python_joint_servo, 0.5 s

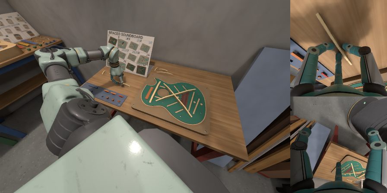R joints 122 66 -99 132 -107 119 95, 332 -299 220, 0 0 -100, -35 94 0, 142, tips 0 -82 147, 71 41 147, -71 41 147. L joints 42 90 -55 91 -118 92 -4, 344 606 17, 0 0 -100, 93 37 0, 25, tips 0 20 147, 18 -10 147, -18 -11 147. Torso joints 359. Base. Head 45 50. Camera 78 56 530, 45 45 -77, 71 -71 0
right.servo_j([2.137, 1.158, -1.733, 2.296, -1.869, 2.076, 1.657])
right.gripper.move(0.142)
right.move_thumb(0.000, -0.082, 0.147)
right.move_index(0.071, 0.041, 0.147)
right.move_middle(-0.071, 0.041, 0.147)
left.servo_j([0.731, 1.571, -0.955, 1.596, -2.054, 1.604, -0.073])
left.gripper.move(0.025)
left.move_thumb(0.000, 0.020, 0.147)
left.move_index(0.018, -0.010, 0.147)
left.move_middle(-0.018, -0.011, 0.147)
torso.move(0.359)
base.move(0.000, 0.000, 0.000)
head.move(0.785, 0.870)

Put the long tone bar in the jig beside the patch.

left.gripper.move(0.009)
left.move_thumb(0.000, 0.010, 0.147)
left.move_index(0.010, -0.006, 0.147)
left.move_middle(-0.010, -0.006, 0.147)
